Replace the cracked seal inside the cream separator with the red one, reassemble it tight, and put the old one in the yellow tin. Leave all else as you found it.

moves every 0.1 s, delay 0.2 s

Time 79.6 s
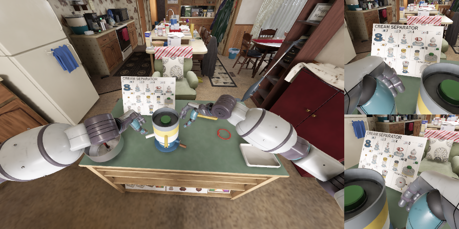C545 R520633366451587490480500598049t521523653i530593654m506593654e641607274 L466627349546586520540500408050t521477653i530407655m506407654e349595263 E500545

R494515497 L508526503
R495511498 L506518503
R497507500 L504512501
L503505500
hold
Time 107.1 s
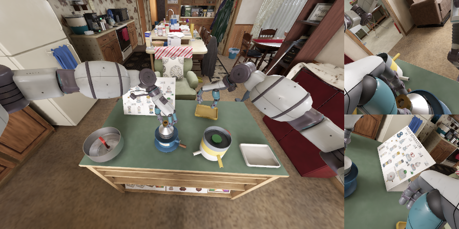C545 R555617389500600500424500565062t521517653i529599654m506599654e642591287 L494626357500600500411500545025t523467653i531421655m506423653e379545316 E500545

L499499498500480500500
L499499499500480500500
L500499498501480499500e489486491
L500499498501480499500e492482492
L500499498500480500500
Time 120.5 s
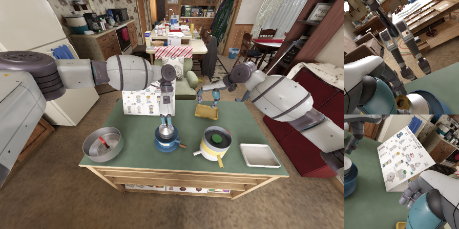C545 R555617389499600500424499565062t521517653i529599654m506599654e642591286 L494626358500600500482500598026t521468653i530420654m505422655e403544329 E500545

L499500499500481499500e481499491
L499499499500481499500e481498491
L500499499500480500500e482499490
L500500499500480500500e481499489
L499499500500480499500e481498489
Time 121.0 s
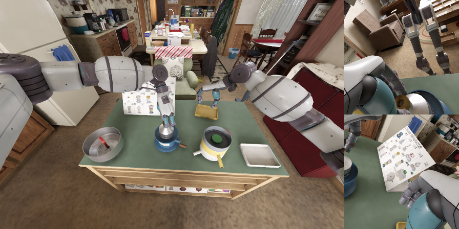C545 R555616389499600500424499565062t521517653i529599654m506599654e642591286 L494625358500600500448500585026t520468653i531420654m505422655e393544324 E500545

L499500499500481499500t507465487
L499499499500481499500
L500499499501481500500
L499499499501480500500e483494489
L499499499500480500500e484492489
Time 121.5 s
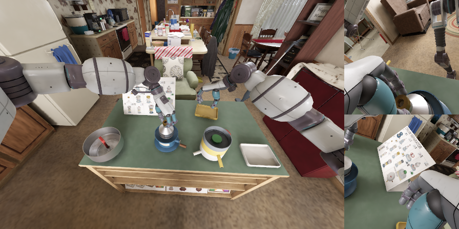C545 R555617389499600500424499565062t521517653i529599654m506599654e642591286 L494626358500600500422500563026t521467653i531420654m505422655e384543320 E500545

L499499498500480499500e484492488
L499499498500480499500e485491488
L500499498501481500500
L500499498501481500500
L500499498501481500500
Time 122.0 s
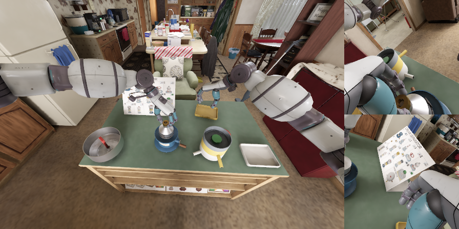C545 R555617389499600500424499565062t521517653i529599654m506599654e642591286 L494626358500600499405500532026t521467653i531420654m505422655e378540315 E500545

L499499498500480500500e491485492
L499499499500480500500e494481493
L500499499500480500500e496478494
L500499499501481500500e499474495
L500499498501481500500
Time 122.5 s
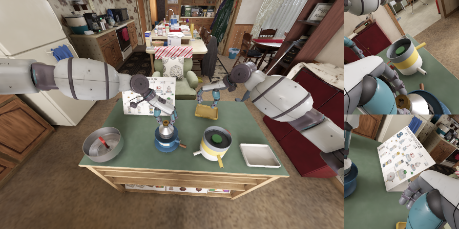C545 R555617389500600500424500565062t521517653i529599654m506599654e642591286 L494625357500600500400500499025t521467653i531420654m505422655e374532311 E500545

L500499499501481501500e503473497
L500499499500480501500e503481498
L500499499500480501500e499493497
L500499499500481500500e494506496
L500499499500481500500e492512496
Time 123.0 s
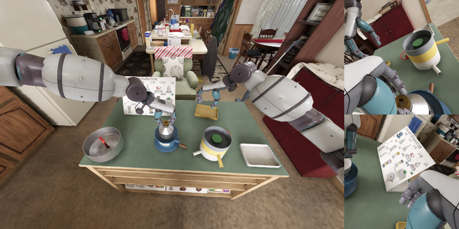C545 R555616389499600500424499565062t521517653i529599654m506599654e642591286 L494625357500600500406500466025t522467653i531420654m505422655e374522309 E500545

L500500499500480500500
L500500500501480501500
L500500500501480501500
L500500500501480501500
L500500499500480501500e502510504
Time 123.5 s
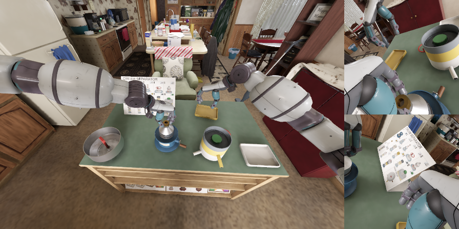C545 R555617389500600500424499565062t521517653i529599654m506599654e642591287 L494626358500600500423500437025t522467653i531420654m505422655e372530309 E500545

L500499499500481501500e505507506
L501499499500481501500t506466488i498522491e506507507
L501499499500480501500e508507508
L501499499500480501500e510505509
L501499499501480501500e512505510
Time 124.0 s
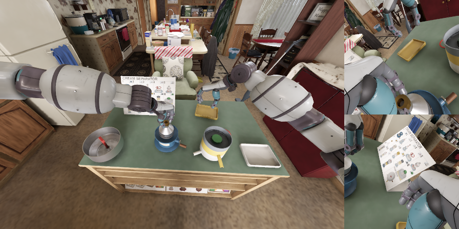C545 R555616389500600500424500565062t521517653i529599654m506599654e642590286 L494625357500600500448500414025t522467653i530420654m505422655e373534310 E500545

L501499499501480501500e514504511
L501499499500480501500e515503512
L501499499500481501500e516503513
L501499499500481501500e517503513
L501499499500481501500e519502513
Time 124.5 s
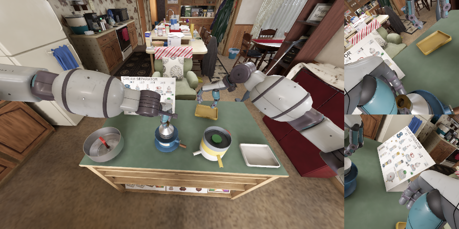C545 R555617389500600500424500565062t521517653i529599654m506599654e642591287 L495626358501600500480500402025t523467653i529419654m505423655e379538316 E500545

L501499499500480501500t503466488i500522492e520502513
L501499499500480501500e520503513
L501499499499480501500e520503513
L501499499499481501500e520504513
L501499499500481501500e522499512
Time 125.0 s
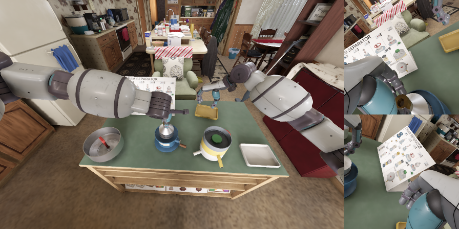C545 R555617389500600500424500565062t521517653i529599654m506599654e642591287 L495626358501600501514500401025t523467653i531420654m505423655e388539322 E500545

L501499500500480501500e523495512
L501499500500480501500e523496511
L501500500499480501500e521502511
L501499500499480501500e519505510
L501499500499480500500e518507509
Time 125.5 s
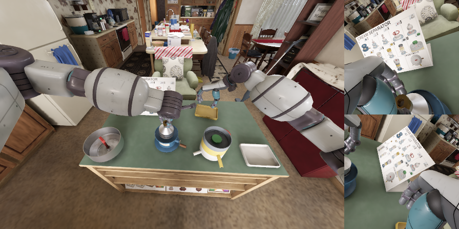C545 R555617389500600500424500565062t521517653i529599654m506599654e642591287 L494626358500600501546500411025t522467653i531420654m505423655e398539327 E500545

L501499500500481500500e518503508
L501499500500483501500e519495508
L501499500500486501500e518489506
L502499500499490501500e513490504
hold
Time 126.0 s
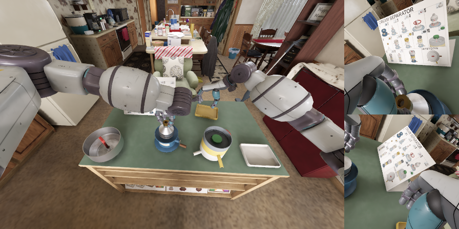C545 R556616389500600500424500565062t521517653i529599654m506599654e643591286 L495625358500600500572500431025t522467653i531420654m505423655e406539330 E500545

L501499500
L501499500500500500500
hold
hold
L501498499
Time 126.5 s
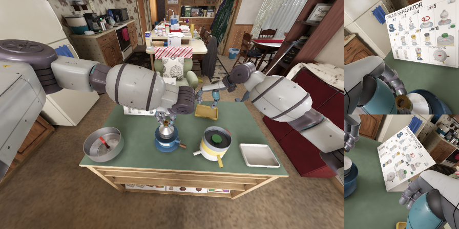C545 R555617389500600500424500565062t521517653i529599654m506599654e642591287 L495626358500600500576500436025t522467653i531420654m505422655e408538331 E500545

hold
L500497500
L500496500
L500495499
L500494499
L500494499
L501495499
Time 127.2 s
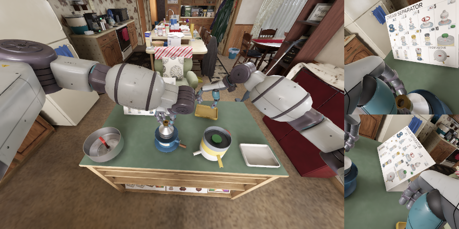C545 R555617389500600500424500565062t521517653i529599654m506599654e642591286 L495625358500600500576500435025t522467653i531420654m505423655e407538331 E500545

hold
hold
L500498500
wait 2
L500499499
L501500499t503467488m502514494
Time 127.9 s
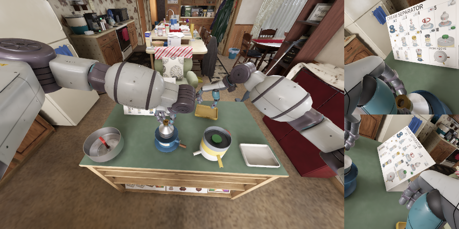C545 R555617389500600500424500565062t521517653i529599654m506599654e642591287 L495624358500600500576500435025t522467653i531420654m505423655e407537331 E500545

L501501499
L501502500
L500502500
L500502499
L500501499
L500501500
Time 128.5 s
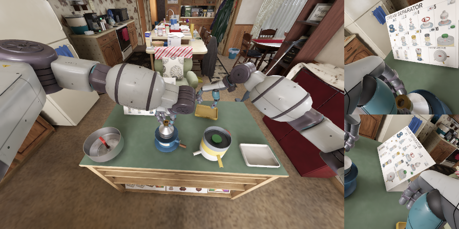C545 R555617389500600500424500565062t521517653i529599654m506599654e642591287 L495625358500600500576500435025t522467653i531420654m506422655e408538331 E500545

L500500500
hold
hold
Lt502474493i498517495m501510496
Lt500491498i499506499m500504499
Lt500501500i500499500m500499500
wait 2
Lt500500499i500500499m500499500
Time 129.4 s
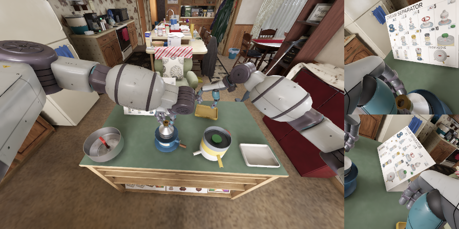C545 R555617389500600500424500565062t521517653i529599654m506599654e642591287 L495626358500600500576500435029t522469653i531418654m506421655e407539331 E500545

Lt500503500i500498500m500498500
Lt500506500i500493500m500491499
Lt500508500i499488500m500486498
Lt499509500i498483500m501484498
Lt499508500i499488500m500488500
Li500495501m500495501
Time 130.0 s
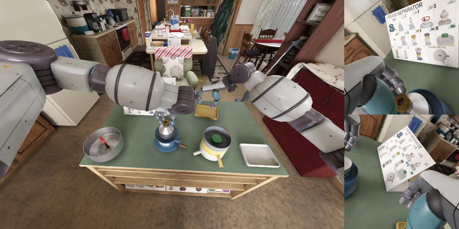C545 R555617389500600500424500565062t521517653i529599654m506599654e642591287 L495626358500600500576500435046t522475653i531408654m506409654e407539331 E500545

Li500501500
Li500503500
hold
hold
L500500500500509500500
L500500500500519500500e487491495
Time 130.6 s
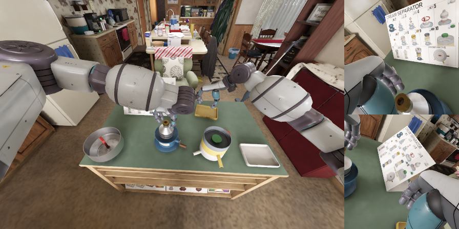C545 R555617389500600500424500565062t521517653i529599654m506599654e642591287 L495626358500600500576500435060t521482653i530402654m506402655e407539331 E500545

L500500500500531500500e476486490
L500500500500539499500e468486484
L499499500500543499500e460487479
L499500499500545499500e457490476
L499501498500545499500e456494474
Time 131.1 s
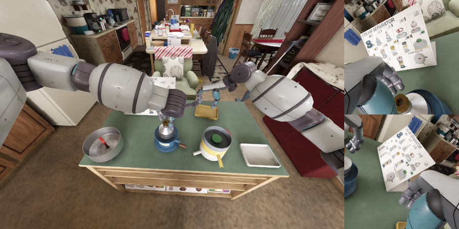C545 R555616389499600501424499565062t521517653i529599654m506599654e642591287 L495625358499600500533500406060t521482653i530402654m506402655e396532325 E500545

L500499499500545498500e457493472
L499499499500545498500e461492472
L499500499500545498500e468490475
L499499499499544498500e478485480
L499499499499542498500e489478486
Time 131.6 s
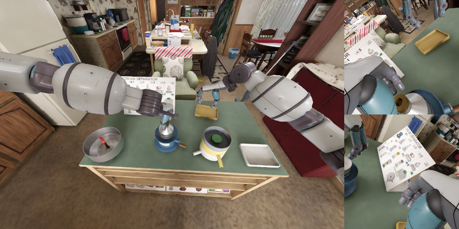C545 R555617389499600500424499565062t521517653i529599654m506599654e643591287 L495626357498600500457499410060t521482653i530402654m506402655e378528314 E500545

L499499500499534498500e498475492
L500499501500525498500e505475497
L501499500499520499500e511475501
L500500500499519499500e517470504
L500498501500518500500e512480503
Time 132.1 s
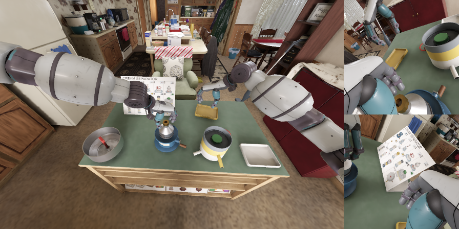C545 R555617389500600500424500565062t521517653i529599654m506599654e642591287 L494625356499600500416500445060t521482653i530402654m506402655e378516310 E500545

L499501501500518500500e499506502
L499502501499519500500e485534500
L499500501499519500500e479547498
L499497502500520499500e484545498
L499499499499522499500e491540501
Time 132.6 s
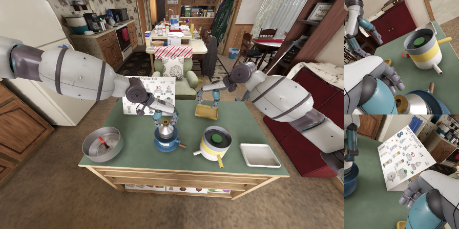C545 R555616388500600500424499565062t521517653i529599654m506599654e642590286 L494625357499600501403500475060t521482653i530402654m506402655e376520310 E500545

L499501499499528500500e499537506
L500501500500532500500e507533510
L500499502500538500500e515527515
L500499502500542500500e524522519
L499503500499544501500e532519524
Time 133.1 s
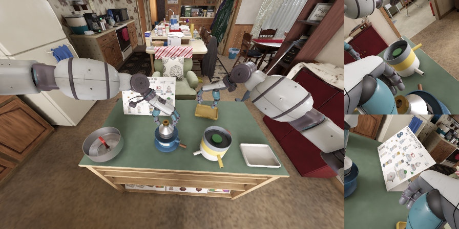C545 R556616389500600501424499565062t521517653i529599654m506599654e642590287 L494625357501600501403500525060t521482653i530402654m506402655e376538313 E500545

L500499502500545501500e537510524
L500501501500545502500e541507525
L501500502500545502500e542504524
L501500502500545502500e544500523
L501501501500545502500e543498521
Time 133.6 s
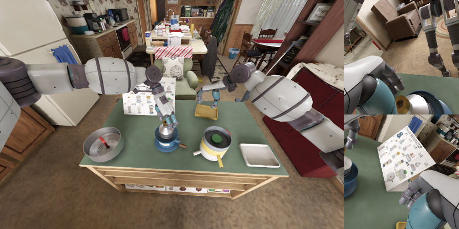C545 R555617389500600500424500565062t521517653i529599654m506599654e642591287 L493625358502600500448501585060t521482653i530402654m506402655e393545324 E500545

L501499502501545502500e543488519
L500500501501545502500e541486516
L500499502501538503500e533487512
L500499501501529503500e525492508
L500502501501517502500e515496505
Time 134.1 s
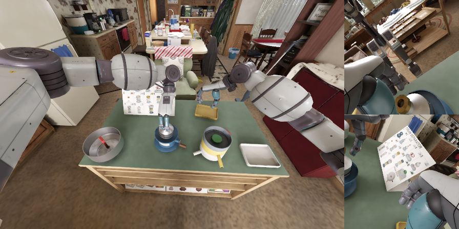C545 R555617389500600500424500565062t521517653i529599654m506599654e642591287 L494625358502600499515500599060t521482653i530402654m506402655e408543331 E500545

Le507496502
hold
hold
L500499500
hold
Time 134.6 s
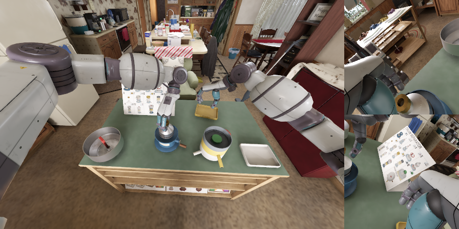C545 R555617389500600500424500565062t521517653i529599654m506599654e643591287 L494625358501600500534500594060t521482653i530402654m506402655e414540333 E500545

hold
L499500500
hold
hold
hold
Lt500497500i500503500m500503500
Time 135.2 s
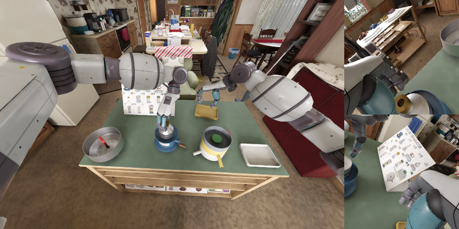C545 R555617389500600500424500565062t521517653i529599654m506599654e642591287 L494625358500600500534500594060t521482653i530402654m506402655e414540333 E500545

Lt500495500i500505500m500505500
Lm500505500
Lt500496500i500505500m500505500
Lt500497500i500505500m500505500
Lt500497500m500505500
Lt500497500i500504500m500505500
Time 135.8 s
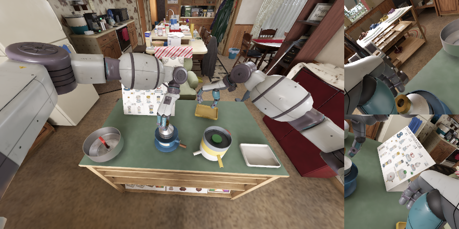C545 R555617389500600500424500565062t521517653i529599654m506599654e642591287 L494625358500600500534500594047t521477653i530409654m506409655e414540333 E500545

Lt500497500i500504500m500505500
Lt500496500i500504500m500505500
Li500504500m500505500
Lt500496500i500504500m500505500
Lt500496500i500504500m500505500
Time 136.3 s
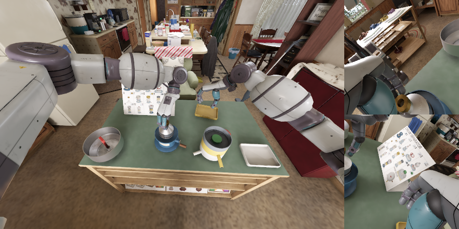C545 R555617389500600500424500565062t521517653i529599654m506599654e642591287 L494625358500600500534500594036t522472653i530415654m506417655e414540333 E500545

Lt500496500i500504500m500505500
Lt500498500i500501500m500501500
Lt501485497i500509498m500505498
Lt502471492i500517495m500509496
Lt503465488i500522492m500512495
hold
Lt504465488i499524492m501514495
hold
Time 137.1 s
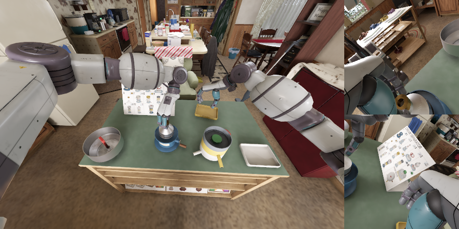C545 R555617389500600500424500565062t521517653i529599654m506599654e642591287 L494625358500600500534500594026t521467653i531419654m505422654e414540333 E500545

Lm501513495
hold
L500500500500498500500
L500500500500494500500
L500500500500488500500
L499500499500483500500
L499500499500481500500e487502495
L499500499500480500500e486501495
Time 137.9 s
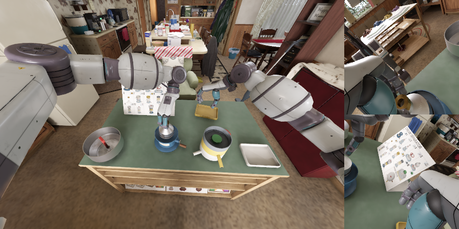C545 R555617389500600500424499565062t521517653i529599654m506599654e642591287 L494625358500600500524500597026t521467653i531420655m505422654e412541332 E500545

L500500500500480500500e485501495
L500500499500480499500e484503494
L499500500500480499500e483502493
L499500500500480499500t506464487e483501493
L499501499500480500500e482502493
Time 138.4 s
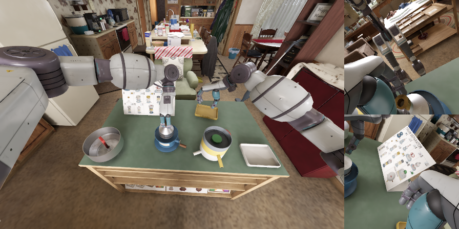C545 R555617389500600500424499565062t521517653i529599654m506599654e642590287 L494625358500600500490500599026t520468653i531420655m505422654e404542330 E500545

L499500499500481500500e482501492
L499500499500481499500e481500491
L499500499500480499500e481500491
L499500499500480499500e481500490
L499500499500480499500e481499490
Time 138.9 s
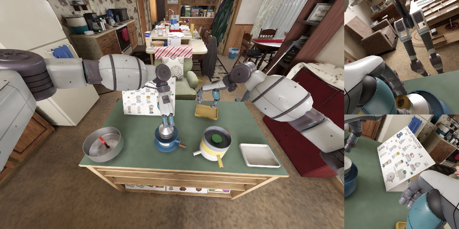C545 R555617389499600500424499565062t521517653i529599654m506599654e642591286 L494625358500600500457500590026t520468653i531420655m505422654e396542326 E500545

L498500499500480499500
L498500498500480500500
L499499499500481500500t508464487
L499500499500481500500e483495489
L499500498500480499500e483494489
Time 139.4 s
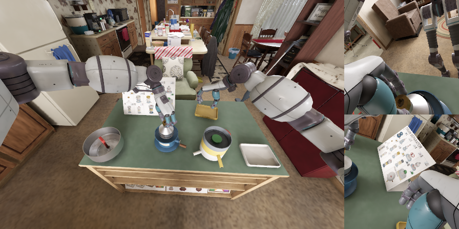C545 R555617389499600500424499565062t521517653i529599654m506599654e642591286 L494625358499600500429499571026t520467653i531420655m505422654e387542321 E500545

L499500498500480499500e483493488
L499500498500480499500
L499500498500480500500
L499500498500480500500
L499499498500481500500e487488490
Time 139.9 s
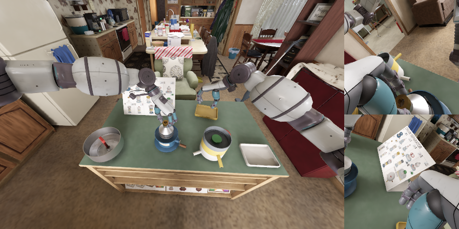C545 R555617389499600500424499565062t521517653i529599654m506599654e642591287 L494626358500600500410500543026t521467653i531419655m505422654e380539316 E500545

L499499498501481500500e489485491
L500499498501480500500e490484491
L500499498500480500500e492483491
L500499498500481500500e495479493
L500500498500481500500i498524491e498474494
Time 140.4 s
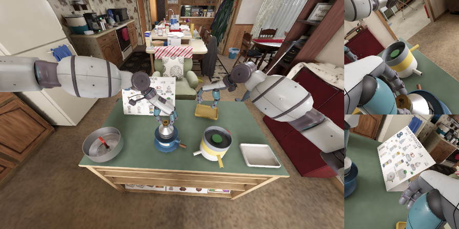C545 R555616389499600500424500565062t521517653i529599654m506599654e642590286 L494625357500600500401500510026t522467653i531419655m505422654e375532312 E500545

L500500497501480500500
L499499498501480500500e504472496
L499500498500480500500e503480497
L500500498500481500500e500488497
L500500498500481501500e502489498
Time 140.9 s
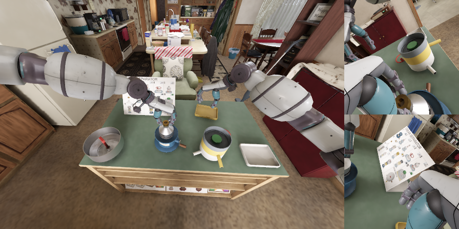C545 R555617389500600500424500565062t521517653i529599654m506599654e642591287 L494625357500600500403500476026t522467653i530419655m505423654e376520310 E500545

L501500498500480501500e501493499
L501500498500480501500e498500499
L500501498500480500500e495511499
L500500499501481500500
L500501499501480501500
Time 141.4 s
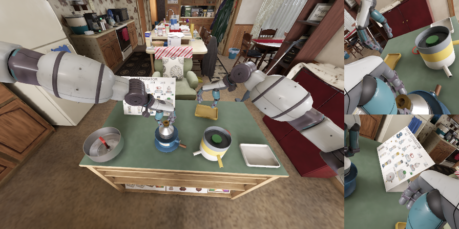C545 R555617389500600500424500565062t521517653i529599654m506599654e642591287 L494625357500600499416500445026t522467653i530419655m505423654e375520309 E500545

L500501499500480501500
L500501500500480501500
L500501500500481500500t505465487m502510496e503510505
L500500500500480500500e506507507
L500500499500480501500e508506508
